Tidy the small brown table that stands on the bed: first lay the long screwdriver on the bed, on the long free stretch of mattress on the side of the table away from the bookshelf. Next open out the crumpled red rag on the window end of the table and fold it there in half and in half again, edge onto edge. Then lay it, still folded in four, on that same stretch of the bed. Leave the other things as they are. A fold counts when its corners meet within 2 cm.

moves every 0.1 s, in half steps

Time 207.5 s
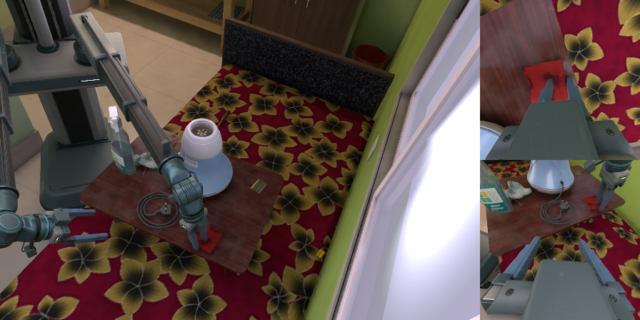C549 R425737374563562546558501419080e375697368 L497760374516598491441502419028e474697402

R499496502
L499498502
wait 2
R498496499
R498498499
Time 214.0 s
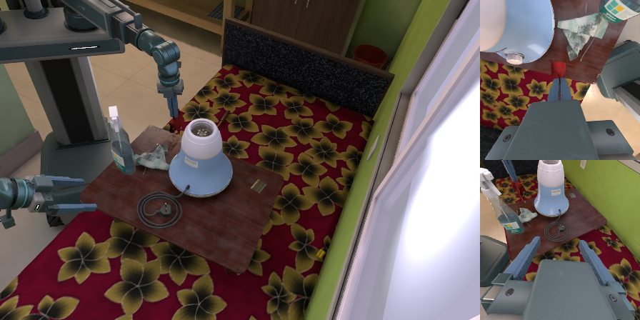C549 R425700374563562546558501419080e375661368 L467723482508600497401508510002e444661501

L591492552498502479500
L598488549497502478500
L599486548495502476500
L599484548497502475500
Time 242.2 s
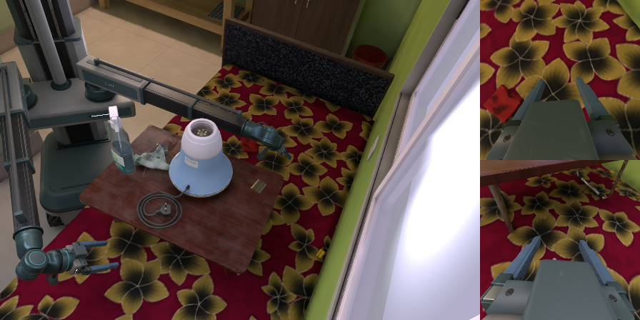C549 R425785374563562546558501419080e375745368 L582796511543580541569500428073e532745496

hold
hold
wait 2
R497492500 L498492499
R497482500e497488500 L498480499e498488499
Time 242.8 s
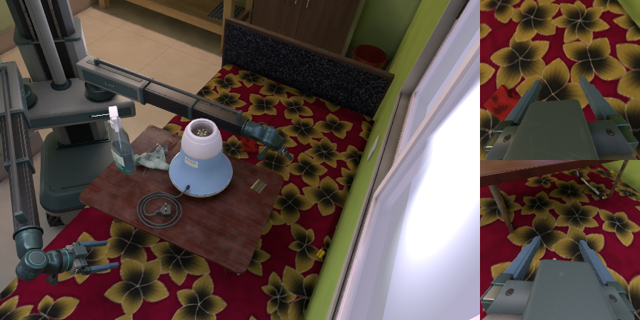C549 R425785374563562546558501419080e375745368 L582796511543580541569500428080e532745496

R497466500e499472502 L499466502e500472500
R499452502e498460499 L499452502e498460499
R499442502e497456498 L499442502e495456496
R499438502e495456496 L497436500e494456495
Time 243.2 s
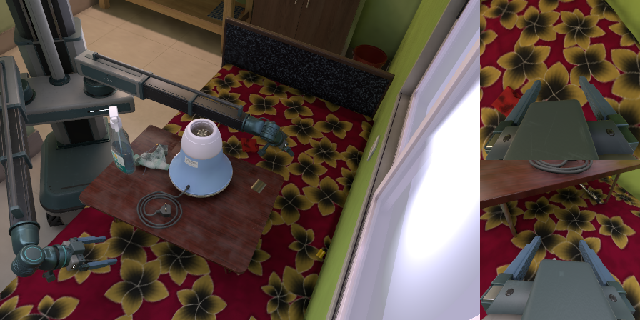C549 R425776374564562546558501419080e374737368 L582788511544580542569500428080e532737496

R497440500e497456498 L499438502e495456496
R499444502e498456499 L499442502e498456499
R499446502e500456500 L499444502e500456500
R499444502e500456500 L497442500e498456499
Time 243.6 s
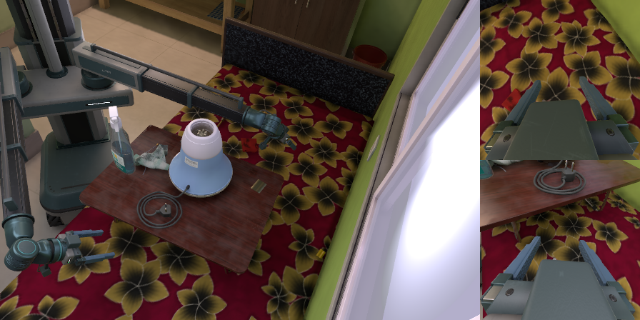C549 R425766374564561546558501419080e374727367 L582777511544579542569500428080e531727495

R499446502e500456500 L497444500e498456499
R497448500e500456500 L499446502e500456500
R499454502e502456501 L499452502e505456504
R499468502e503466502 L499466502e505466504
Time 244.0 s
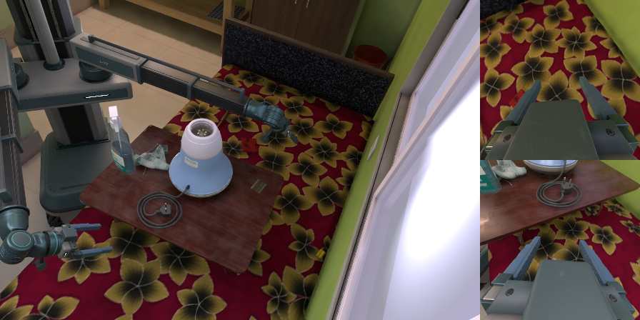C549 R425756374564562546558501419080e374717368 L582768511544580542569500428080e532717496

R499484502
hold
L498496499
hold
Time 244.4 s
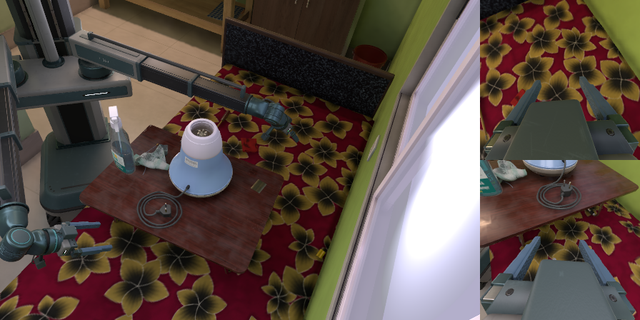C549 R425755374563562546558501419080e375716368 L582766511543580541569500428080e532716496

hold
hold
hold
hold
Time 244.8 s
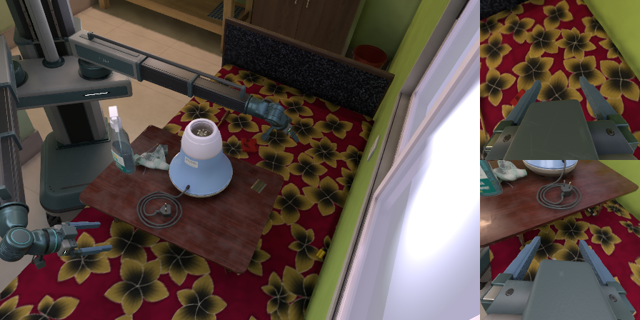C549 R425755374563562546558501419080e375716368 L582766511543580541569500428080e532716496

hold
hold
hold
hold
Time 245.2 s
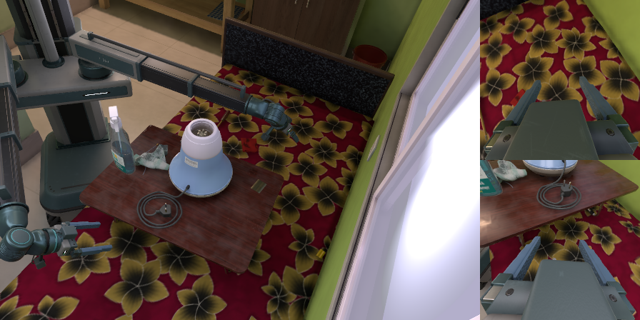C549 R425755374563562546558501419080e375716368 L582766511543580541569500428080e532716496

done
